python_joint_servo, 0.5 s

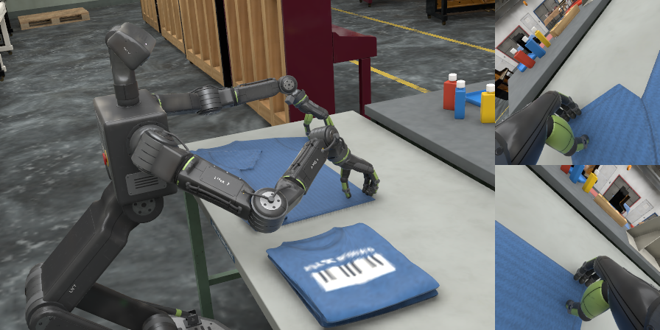R joints 55 37 -45 90 40 -78 33, 604 -226 821, 1 1 -100, 100 4 1, 40, tips 15 19 124, 21 74 125, 4 75 125, -12 75 122, -28 77 109. L joints 76 25 -59 38 77 -61 -24, 705 253 819, -1 0 -100, -87 49 1, 40, tips 15 -20 124, 21 -74 125, 4 -75 125, -12 -75 122, -27 -77 109. Torso joints 306. Base. Camera -162 -1674 1611, 27 88 -39, 94 -33 -9
right.servo_j([0.963, 0.645, -0.781, 1.573, 0.706, -1.369, 0.582])
right.gripper.move(0.040)
right.move_thumb(0.015, 0.019, 0.124)
right.move_index(0.021, 0.074, 0.125)
right.move_middle(0.004, 0.075, 0.125)
right.move_ring(-0.012, 0.075, 0.122)
right.move_little(-0.028, 0.077, 0.109)
left.servo_j([1.325, 0.443, -1.026, 0.663, 1.342, -1.057, -0.428])
left.gripper.move(0.040)
left.move_thumb(0.015, -0.020, 0.124)
left.move_index(0.021, -0.074, 0.125)
left.move_middle(0.004, -0.075, 0.125)
left.move_ring(-0.012, -0.075, 0.122)
left.move_little(-0.027, -0.077, 0.109)
torso.move(0.306)
base.move(0.000, 0.000, 0.000)

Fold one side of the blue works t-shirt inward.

right.servo_j([0.956, 0.646, -0.782, 1.573, 0.702, -1.364, 0.583])
right.move_thumb(0.016, 0.018, 0.124)
right.move_ring(-0.013, 0.076, 0.123)
left.servo_j([1.319, 0.442, -1.026, 0.667, 1.338, -1.050, -0.424])
left.move_thumb(0.015, -0.019, 0.124)
left.move_index(0.021, -0.073, 0.125)
